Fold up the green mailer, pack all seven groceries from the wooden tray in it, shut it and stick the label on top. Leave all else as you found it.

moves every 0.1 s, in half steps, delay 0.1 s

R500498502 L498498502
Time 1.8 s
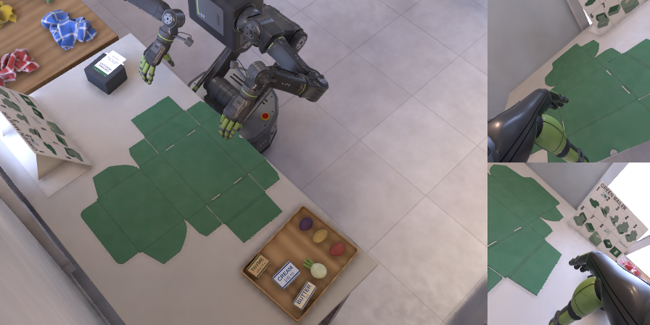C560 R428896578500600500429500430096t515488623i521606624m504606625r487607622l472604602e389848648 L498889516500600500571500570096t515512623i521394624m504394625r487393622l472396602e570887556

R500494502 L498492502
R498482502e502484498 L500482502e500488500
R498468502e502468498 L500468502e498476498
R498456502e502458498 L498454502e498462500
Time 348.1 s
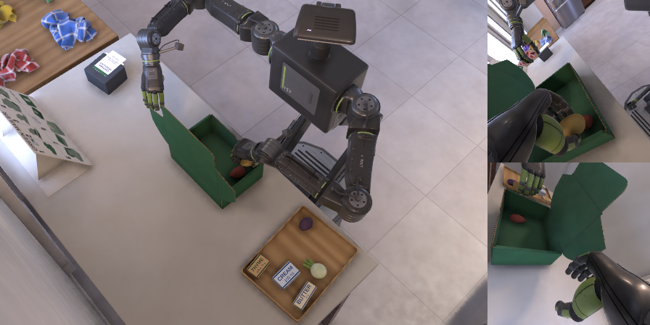C560 R432887540501600492510492401051t515514624i521580625m504580625r487581622l472582610e466847630 L509895484500600500570500429033t515478624i521430626m504430626r488434621l473433609e584855421

L435502565500504502500e409496536
L439512562500504502500e419500539
L458542543500504502500
L483574523
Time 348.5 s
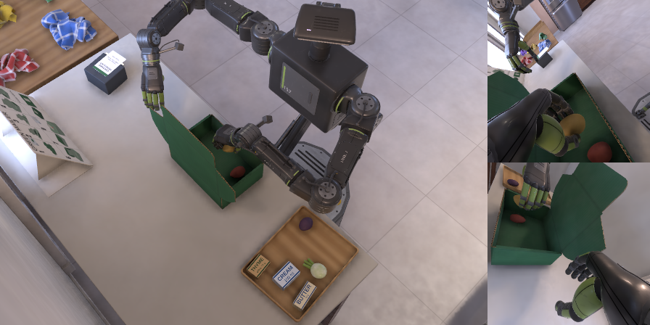C560 R432887540501600492510492401051t515514624i521580625m504580625r487581622l472582610e466847630 L494896498500600500568500426033t515478624i521430626m504430626r488434621l473433609e565855429

L499592506
L502588500
L502570498
L502548500
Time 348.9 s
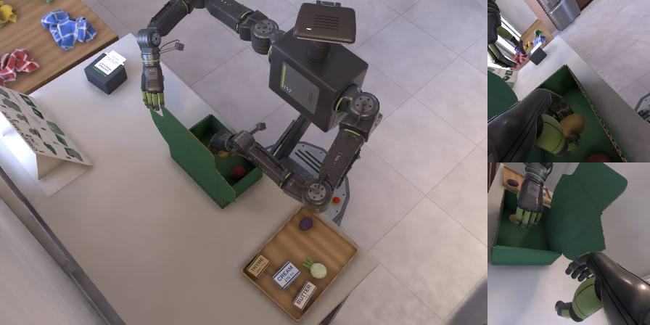C560 R432887540501600492510492401051t515514624i521580625m504580625r487581622l472582610e466846630 L491914501500600500567500426033t515478624i521430626m504430626r488434621l473433609e563865432

L502532500
L504522499
L502514500e496502501
L502508500
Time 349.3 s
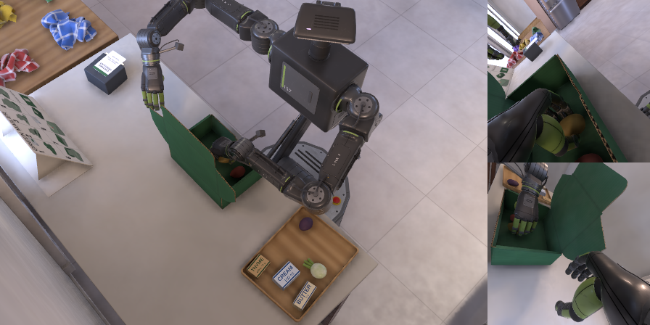C560 R432887540501600492510492401051t515514624i521580625m504580625r487581622l472582610e466846630 L491923501500600500567500426033t515478624i521430626m504430626r488434621l473433609e563870433

L502502500
hold
hold
hold
hold
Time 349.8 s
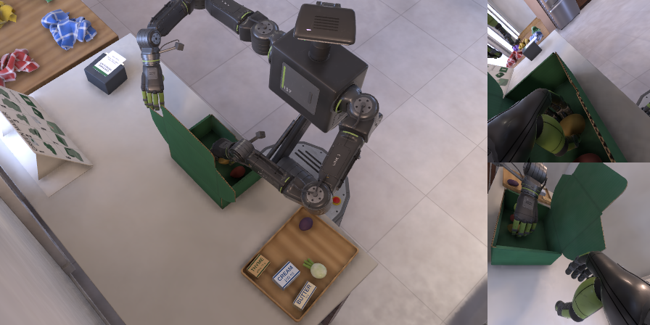C560 R432887540501600492510492401051t515514624i521580625m504580625r487581622l472582610e466847630 L491924501500600500567500426033t515478624i521430626m504430626r488434621l473433609e563870433

L504498499
L506498499
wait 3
Lt499491498i500505499m500503499r500501500
Lt500501500i500501500m500501500r500501500
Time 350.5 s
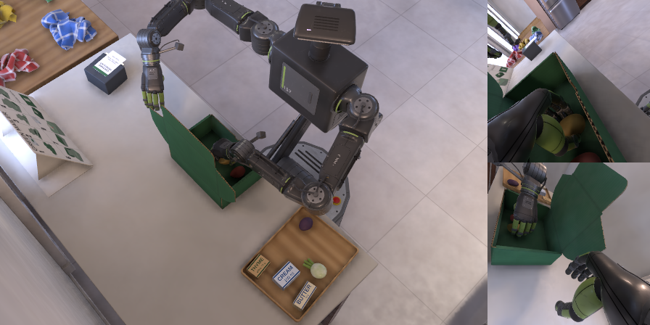C560 R432887540501600492510492401051t515514624i521580625m504580625r487581622l472582610e466847630 L491924501500600500567500426033t515478624i521430626m504430626r488434621l473433609e564870433

Lt500502500i500498500m500498500r500498500l500498500
Lt500504500i500495500m500495500r500495500l500495500
Lt500505500i500492500m500492500r501492500l500487500
Lm500494500r500489500l500488500
